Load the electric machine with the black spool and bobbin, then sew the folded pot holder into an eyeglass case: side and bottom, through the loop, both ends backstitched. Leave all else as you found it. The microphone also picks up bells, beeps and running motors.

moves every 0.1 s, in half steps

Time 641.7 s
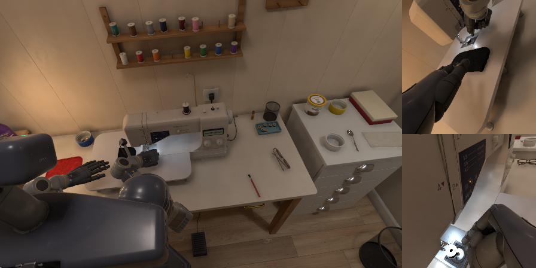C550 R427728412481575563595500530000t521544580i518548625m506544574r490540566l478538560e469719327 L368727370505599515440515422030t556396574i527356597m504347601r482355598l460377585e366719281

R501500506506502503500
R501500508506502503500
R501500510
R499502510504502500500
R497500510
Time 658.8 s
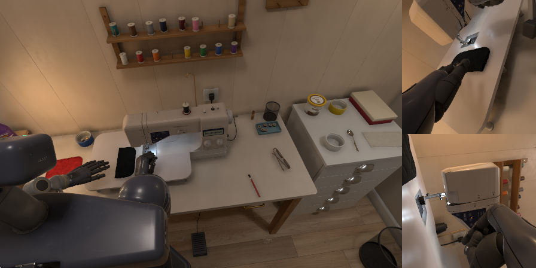C550 R439714393556543570460440569000t521544580i517548625m506544574r490540566l478539560e461711272 L368727370505599515440515422030t556396574i527356597m504347601r482355598l460377585e366719281

R496512498496490477500
R496512500496490477500
R494512499496490477500
R496510498496492477500
R498510498498492480500
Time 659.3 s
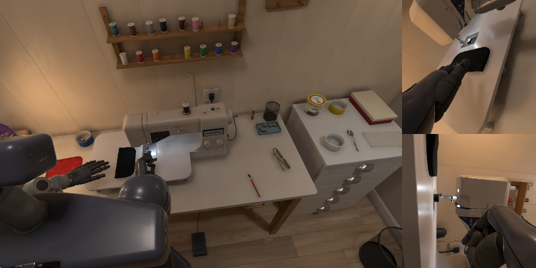C550 R438717393559534574444452567000t521544580i517548625m506544574r490540566l478539560e463710270 L368727370505599515440515422030t556396574i527356597m504347601r482355598l460377585e366719281

R498512500498490480500
R498514502496492481500
R498512502498492484500
R498510504498494484500
R496510502498494484500
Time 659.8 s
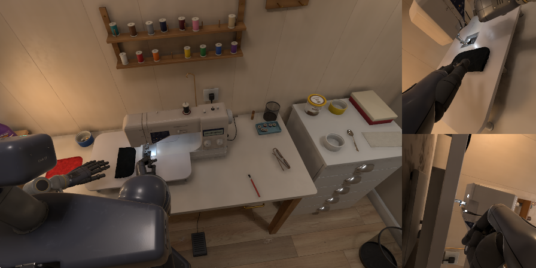C550 R437720394558524578430465563000t521544580i517548625m506544574r490540566l478539560e464710270 L368727370505599515440515422030t556396574i527356597m504347601r482355598l460377585e366719281

R498510502498492484500
R500510502498492484500e496498496
R500506502
hold
R498498498500500500500
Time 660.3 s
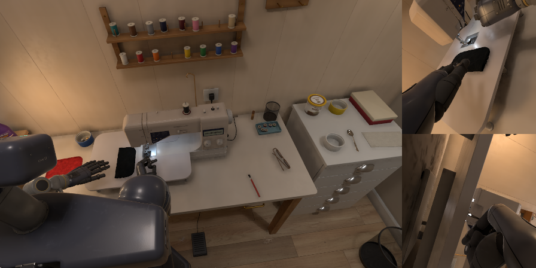C550 R436722395557520580425473560000t521544580i517548625m506544574r490540566l478539560e464710270 L368727370505599515440515422030t556396574i527356597m504347601r482355598l460377585e366719281

R500498498
hold
hold
R500494498501500508500
R500488496502502516500
R503484494502502518500
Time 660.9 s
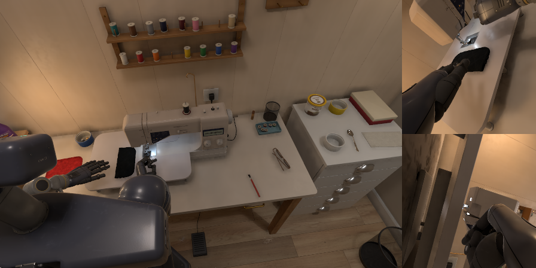C550 R437721395556523580427468560000t521544580i517548625m506544574r490540566l478539560e464710270 L368727370505599515440515422030t556396574i527356597m504347601r482355598l460377585e366719281

R503484494500502518500
R503484494502502520500
R502484496502502522500
R502484496502502522500
R502484496502504522500
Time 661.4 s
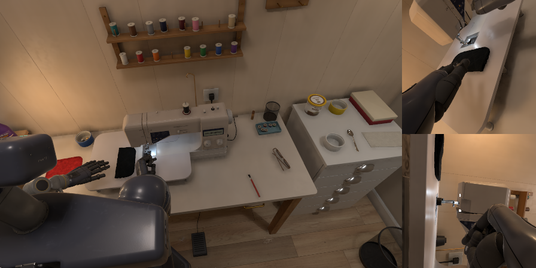C550 R437717394552533579436454561000t521544580i517548625m506544574r490540566l478539560e464709268 L368727370505599515440515422030t556396574i527356597m504347601r482355598l460377585e366719281

R502484496502504522500
R502484496501504524500
R502488496503502527500
R502488498503502527500
R502488500501504526500e494500497
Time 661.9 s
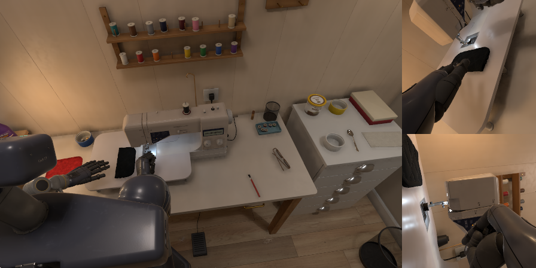C550 R437714393545544578451439562000t521544580i517548625m506544574r490540566l478539560e465709268 L368727370505599515440515422030t556396574i527356597m504347601r482355598l460377585e366719281

R502488500503504528500e492500499
R502490500503504530500
R502490500502504532500
R504490500502504532500
R504490500502504532500
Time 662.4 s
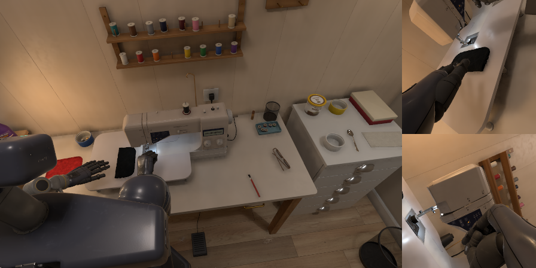C550 R437711394533554577473427563000t521544580i517548625m506544574r490540566l478539560e464709268 L368727370505599515440515422030t556396574i527356597m504347601r482355598l460377585e366719281

R504490500502504534500
R504490502502504536500
R504492502504504537500
R502492502504504537500
R502490502502504536500
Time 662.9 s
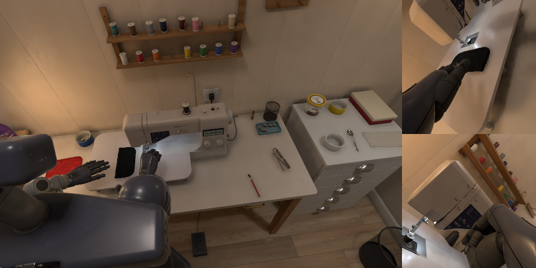C550 R437709395515561578503421562000t521544580i517548625m506544574r490540566l478539560e463709268 L368727370505599515440515422030t556396574i527356597m504347601r482355598l460377585e366719281

R504490502502504536500
R504494504504504537500
R504494504504506537500e488502501
R504494504502506536500
R502494504502504536500
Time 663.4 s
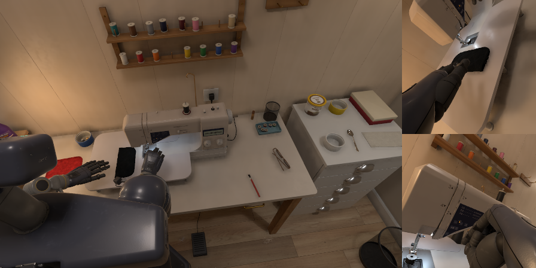C550 R438708396497562579533426559000t521544580i517548625m506544574r490540566l478539560e461710269 L368727370505599515440515422030t556396574i527356597m504347601r482355598l460377585e366719281

R502494504502504536500
R504496504502504536500
R504498504502504536500
R504498504502504534500
R502496504502504532500
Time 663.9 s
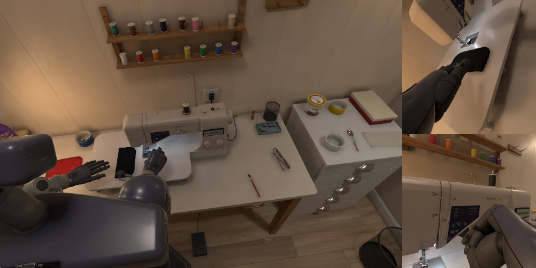C550 R438707398480557580556440557000t521544580i517548625m506544574r490540566l478539560e460710270 L368727370505599515440515422030t556396574i527356597m504347601r482355598l460377585e366719281

R501496506502504532500
R503498506503504530500
R504500504503504528500
R502500504503502528500
R501500506503502528500
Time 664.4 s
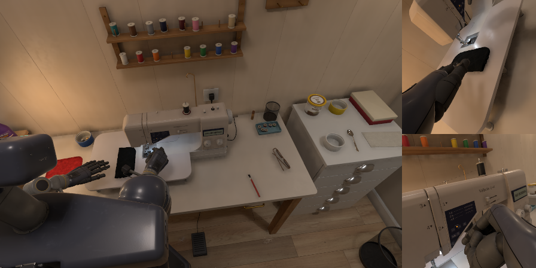C550 R437706400466546582575460553000t521544580i517548625m506544574r490540566l478539560e458711271 L368727370505599515440515422030t556396574i527356597m504347601r482355598l460377585e366719281

R501500508501504526500
R499500510501504524500
R501500512502502522500
R500500514502502522500
R500500514502502522500
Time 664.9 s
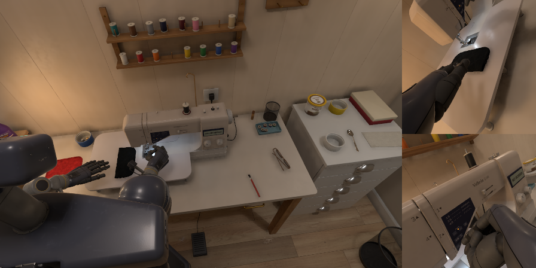C550 R437706404459536584584479550000t521544580i517548625m506544574r490540566l478539560e457713275 L368727370505599515440515422030t556396574i527356597m504347601r482355598l460377585e366719281

R498498514502502522500
R500498514502502520500
R500500514502502520500
R501500512502502518500
R501500512500502518500
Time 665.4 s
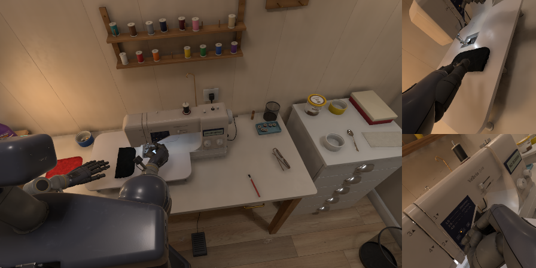C550 R437705408454527585587495549000t521544580i517548625m506544574r490540566l478539560e456715279 L368727370505599515440515422030t556396574i527356597m504347601r482355598l460377585e366719281

R501500508501502512500
hold
hold
R498498502
R497498508
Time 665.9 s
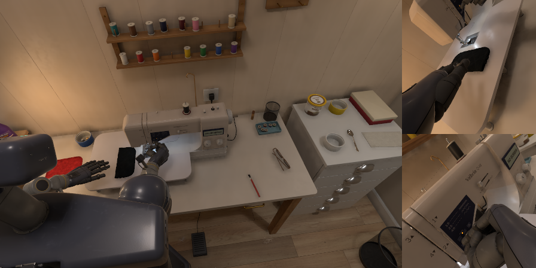C550 R437705410453524585588500548000t521544580i517548625m506544574r490540566l478539560e456716281 L368727370505599515440515422030t556396574i527356597m504347601r482355598l460377585e366719281

R499500512
R499500512
hold
Ri500502501
R496498498
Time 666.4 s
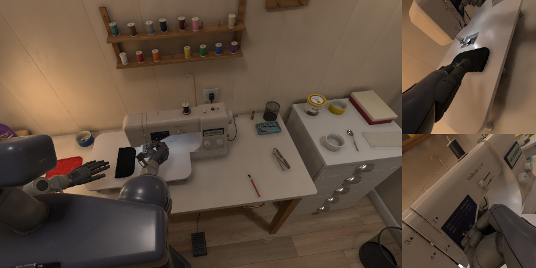C550 R437706411454524585588500548000t521544580i518545624m506544574r490540566l478539560e457717284 L368727369505599515440515422030t556396574i527356597m504347601r482355598l460377585e366719281

R497498492i499503501
R499498488i499503501
R502500486
R501500490i500501500
Ri500499500
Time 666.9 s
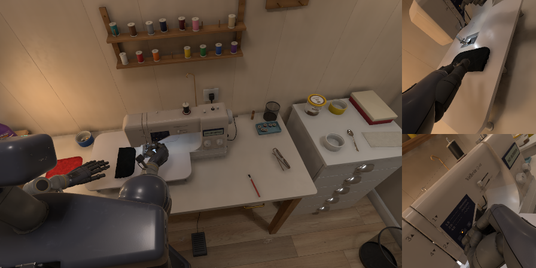C550 R437706409453524585588500548000t521544580i517549625m506544574r490540566l478539560e456716281 L367727370505599515440515422030t556396574i527356597m504347601r482355598l460377585e366719281

R500498498
hold
hold
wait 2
R500500504
R499500510
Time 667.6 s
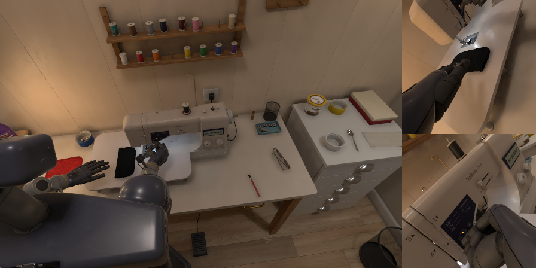C550 R437706410454524585588500548000t521544580i517548625m506544574r490540566l478539560e456716281 L368727370505599515440515422030t556396574i527356597m504347601r482355598l460377585e366719281

R499498512
R499498510
R497498506
Ri500502501
R498498498
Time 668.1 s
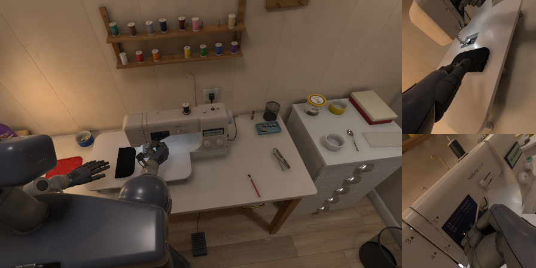C550 R437706411454524585588500548000t521544580i518545624m506544574r490540566l478539560e457717284 L368727369505599515440515422030t556396574i527356597m504347601r482355598l460377585e366719281

R499498490i499503501
R500498486i499504501
R500498486i499502501
R501498490i500501500
hold
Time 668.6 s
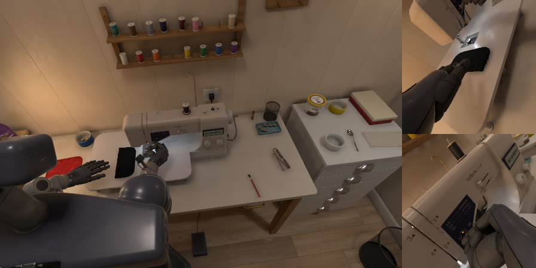C550 R437705409453524585588500548000t521544580i517548624m506544574r490540566l478539560e456716281 L368727370505599515440515422030t556396574i527356597m504347601r482355598l460377585e366719281

hold
hold
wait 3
R498506498
R498514498
R498518498
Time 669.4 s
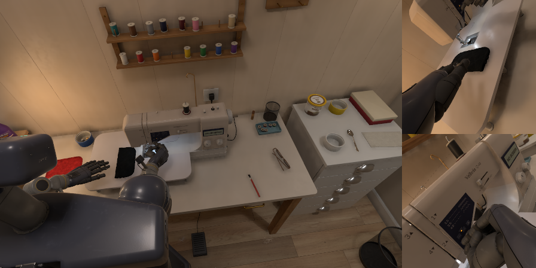C550 R436707409454524585588500548000t521544580i517548624m506544574r490540566l478539560e456716280 L368727370505599515440515422030t556396574i527356597m504347601r482355598l460377585e366719281

R498516500
R498510500
hold
hold
R500498504
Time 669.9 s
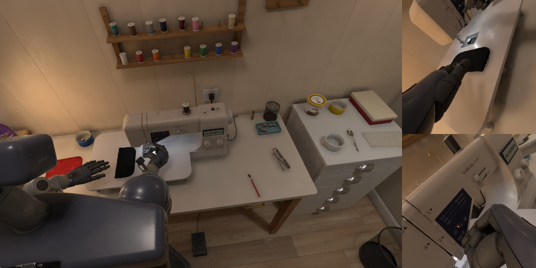C550 R436710409454524585588500548000t521544580i517548624m506544574r490540566l478539560e456715280 L368727370505599515440515422030t556396574i527356597m504347601r482355598l460377585e366719281

R499498510
R499498512
R499498510
R499498506i499504502
Ri499504502
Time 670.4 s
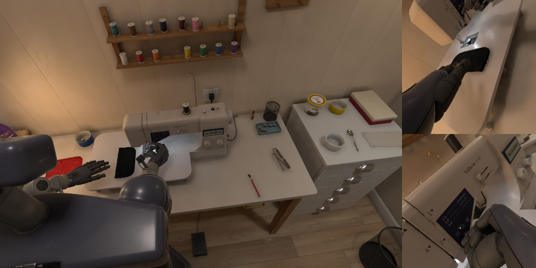C550 R436709411454524585588500548000t521544580i518545623m506544574r490540566l478539560e456717283 L368727369505599515440515422030t556396574i527356597m504347601r482355598l460377585e366719281

R498498498i499504502
R499498494i499504501
R501498490
R501498488i500501500
R501498490i500498500
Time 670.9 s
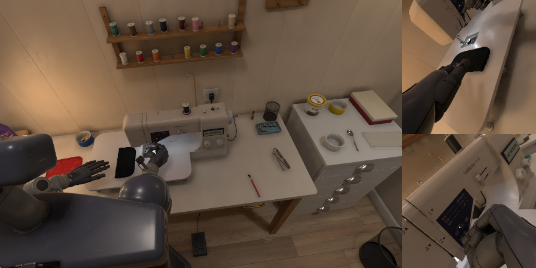C550 R436709410453524585588500548000t521544580i517548624m506544574r490540566l478539560e456716280 L368727370505599515440515422030t556396574i527356597m504347601r482355598l460377585e366719281

hold
hold
Ri500501500
R502498498
R510492499
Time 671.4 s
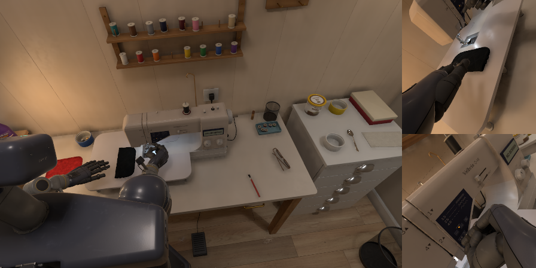C550 R436709409453524585588500548000t521544580i517547624m506544574r490540566l478539560e456715280 L368727370505599515440515422030t556396574i527356597m504347601r482355598l460377585e366719281

R518486500
R522482500
R520482498498498502500
R512488497
R504496498500500500500
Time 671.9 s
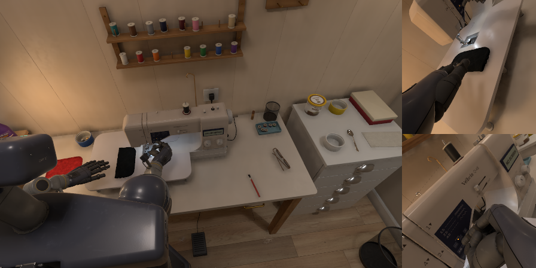C550 R440705410453524585587501549000t521544580i517548624m506544574r490540566l478539560e456716280 L368727370505599515440515422030t556396574i527356597m504347601r482355598l460377585e366719281

hold
hold
R500500504
R499500510
R499500512
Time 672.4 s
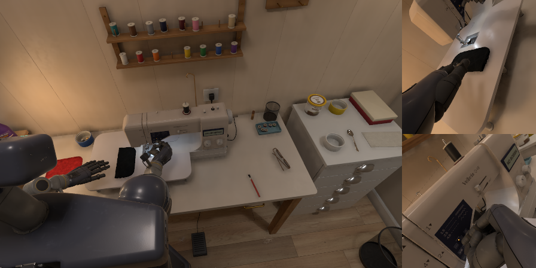C550 R440705411453524585587501549000t521544580i517548624m506544574r490540566l478539560e456716282 L368727370505599515440515422030t556396574i527356597m504347601r482355598l460377585e366719281

R499500510
R499500506i499504502
Ri499505502
R498500498i499504502
R499500492i499503501
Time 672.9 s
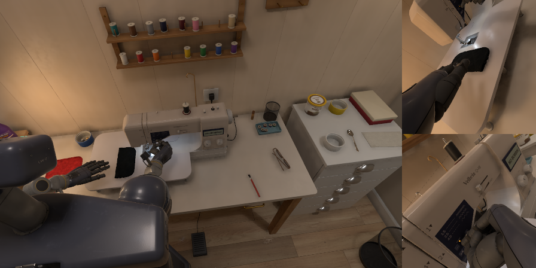C550 R441706412453524585587501549000t521544580i517546624m506544574r490540566l478539560e456717283 L368727369505599515440515422030t556396574i527356597m504347601r482355598l460377585e366719281

R501500488
R504500486
R501498488
R501498494i500502501
hold
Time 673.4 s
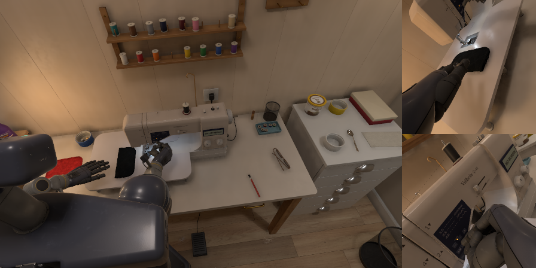C550 R441706409453524585587501548000t521544580i517546624m506544574r490540566l478539560e456715280 L368727370505599515440515422030t556396574i527356597m504347601r482355598l460377585e366719281

hold
hold
hold
hold
R500498504
R499498510
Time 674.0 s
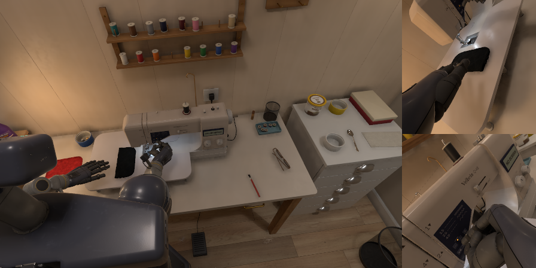C550 R441706410453524585587501549000t521544580i518548625m506544574r490540566l478539560e456716280 L368727370505599515440515422030t556396574i527356597m504347601r482355598l460377585e366719281

R499500512
R499500510
R499500506
Ri499502501
R498500498i499503501
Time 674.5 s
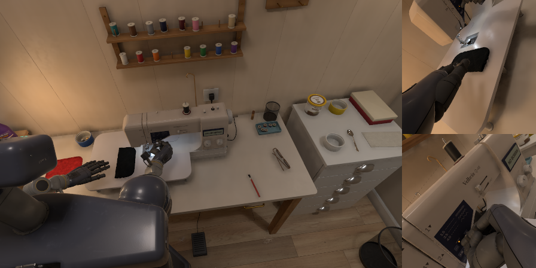C550 R441706412453524585587501548000t521544580i518545624m506544574r490540566l478539560e456717283 L368727369505599515440515422030t556396574i527356597m504347601r482355598l460377585e366719281

R497500492i499504501
R500500486i499504501
R500498484
Ri500502501
hold
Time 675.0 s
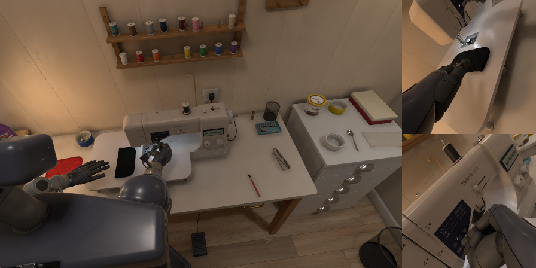C550 R441706409453524585587501548000t521544580i517547624m506544574r490540566l478539560e456715280 L368727369505599515440515422030t556396574i527356597m504347601r482355598l460377585e366719281

Ri500501500
hold
R500500496
R499502490494502497500
R498506484489504495500
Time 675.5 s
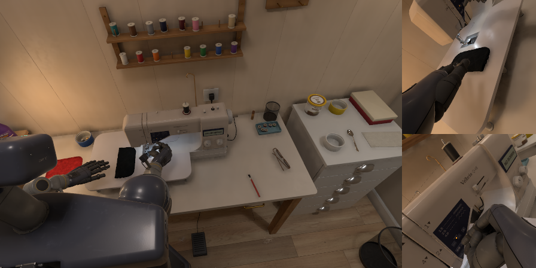C550 R441706408454528584588501548000t521544580i517548624m506544574r490540566l478539560e456715279 L368727370505599515440515422030t556396574i527356597m504347601r482355598l460377585e366719281

R494508477485506494500
R491510473481506492500
R489510473479508492500
R489510475479508492500
R491508477483506492500
